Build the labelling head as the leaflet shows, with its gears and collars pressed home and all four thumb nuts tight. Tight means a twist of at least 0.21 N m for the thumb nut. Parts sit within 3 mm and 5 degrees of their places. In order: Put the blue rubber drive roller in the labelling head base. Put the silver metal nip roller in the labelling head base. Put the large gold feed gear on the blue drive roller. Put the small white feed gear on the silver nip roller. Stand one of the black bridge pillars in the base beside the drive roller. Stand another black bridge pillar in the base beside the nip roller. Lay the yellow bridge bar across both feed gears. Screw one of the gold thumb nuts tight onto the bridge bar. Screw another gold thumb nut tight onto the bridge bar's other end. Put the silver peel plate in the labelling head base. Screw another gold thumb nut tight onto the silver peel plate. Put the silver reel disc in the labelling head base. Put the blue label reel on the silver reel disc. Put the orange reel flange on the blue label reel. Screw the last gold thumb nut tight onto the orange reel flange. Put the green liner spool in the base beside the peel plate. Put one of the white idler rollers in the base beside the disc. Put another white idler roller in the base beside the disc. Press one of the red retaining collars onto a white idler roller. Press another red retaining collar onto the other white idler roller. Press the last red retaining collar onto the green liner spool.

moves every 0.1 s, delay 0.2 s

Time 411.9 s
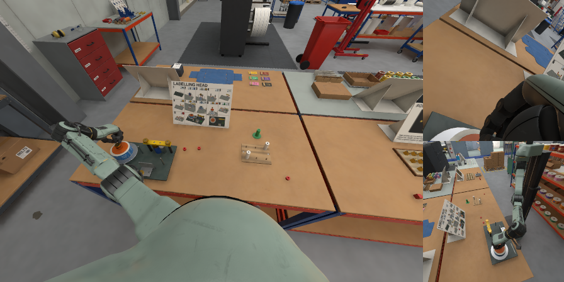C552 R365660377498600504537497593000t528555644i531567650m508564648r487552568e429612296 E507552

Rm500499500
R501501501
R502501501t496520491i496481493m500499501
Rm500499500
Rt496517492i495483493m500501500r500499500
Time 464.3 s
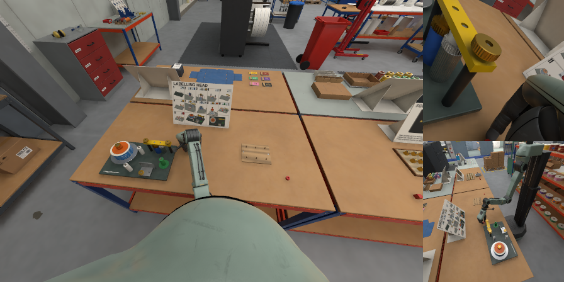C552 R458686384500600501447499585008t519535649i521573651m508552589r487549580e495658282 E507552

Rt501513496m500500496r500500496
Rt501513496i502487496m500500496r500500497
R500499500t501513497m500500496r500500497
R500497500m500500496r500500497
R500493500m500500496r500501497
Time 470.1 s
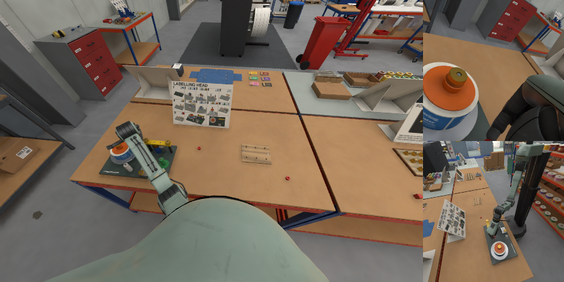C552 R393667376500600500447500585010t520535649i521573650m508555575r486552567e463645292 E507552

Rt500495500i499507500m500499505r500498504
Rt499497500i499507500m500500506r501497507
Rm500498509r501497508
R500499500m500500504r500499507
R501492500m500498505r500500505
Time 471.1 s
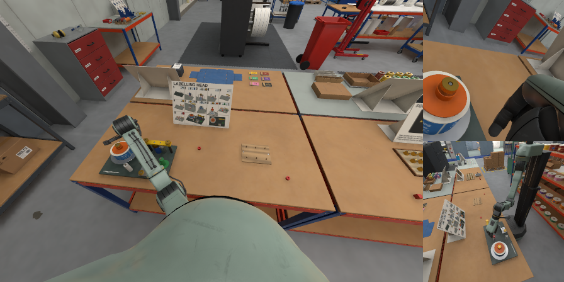C552 R395657376500600501447499585016t520531649i520581650m508552587r486549579e462643295 E507552

R559492507499500499500m500501501
R563501508
R563507508
R563511507499500500500
R563513507
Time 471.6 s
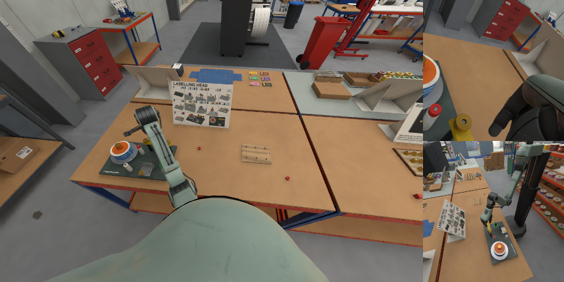C552 R422649379500600501447499585017t520531649i520581650m508552589r486549580e474646298 E507552

R562515508
R560518508
R558522507
R555529507
R549536506
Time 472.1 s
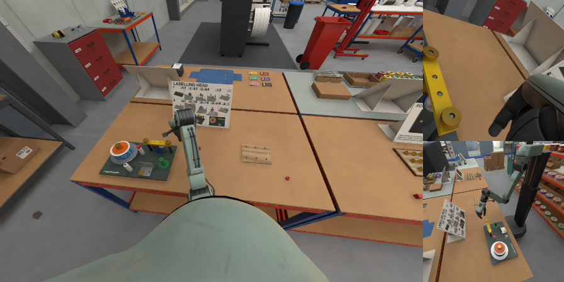C552 R457656383499600500447500585017t520531649i520581650m508552589r486549580e492652294 E507552

R536540504
R524540503
R512530501
R504518500
R501509500
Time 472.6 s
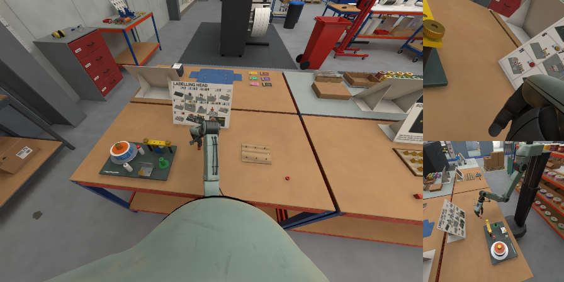C552 R480676386499600499447500585017t520531649i520581650m508553589r486548580e502657286 E507552

R500503500
hold
hold
hold
R500500500
R500503500
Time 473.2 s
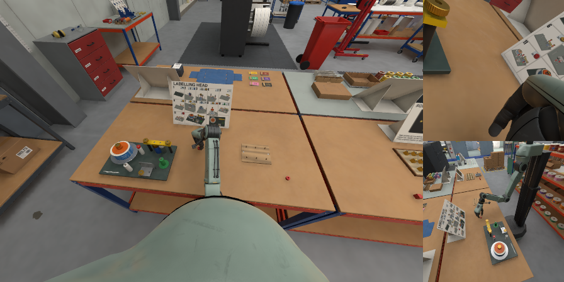C552 R482681386500600500447500585017t520531649i520581650m508553589r486548580e502658284 E507552

R500507500
R500509500
R499510500
R500509499t500503500i500497500
R500505499t500505500i500495500
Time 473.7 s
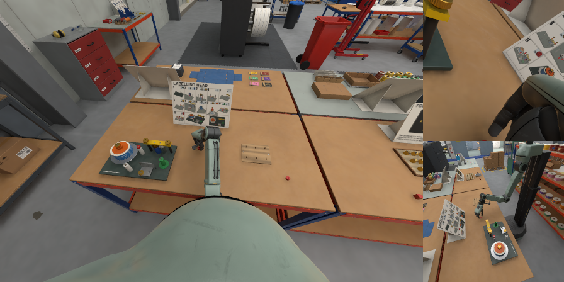C552 R481684386500600500447500585017t520531649i520581650m508553589r486548580e502658283 E507552

Ri500495500
R500501500t500504500i501495500
Rt500504500i501495500
Ri501495500
Rt500501499i500498499
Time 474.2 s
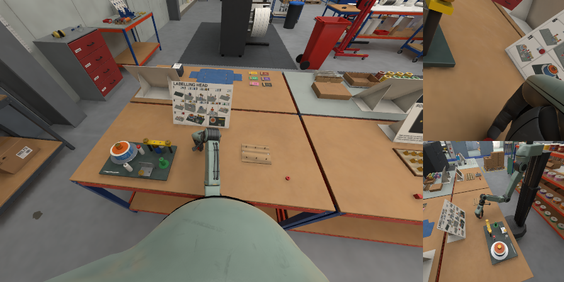C552 R481686386500600500447500585009t520536649i521576650m508553589r486548580e502659282 E507552

Rt500505499i500493498m500500498r500500498
Rt501511497i501490497m500500496r500500496
R500499500t501513497i502488497
R500496500t501513496i502488496m500500496r500500496
R500493500m500500496r500500497
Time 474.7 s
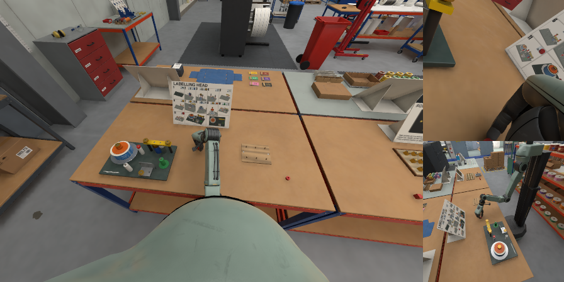C552 R481686386500600500447500585007t520537648i521573650m508553587r486549577e502659282 E507552

R500491500m500500496r500500497
R500487500m500500496r500501497
R499480500
R496468499t501512497m500500496r500501497
R490455496
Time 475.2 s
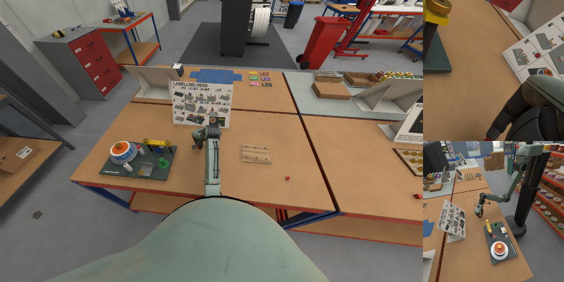C552 R481681386500600500447500585006t520538648i521573650m508553581r486549572e502658283 E507552

R481449493500500500500m500500497r500501497
R471450489m500501498
R461457484
R451467480
R445478478
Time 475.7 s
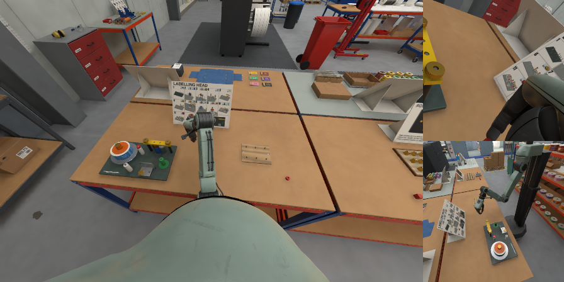C552 R471656382500600501447499585007t520538648i521573650m508554576r486551568e499654292 E507552

R443487476
R442494476
R441497476
R441499476
R441500476
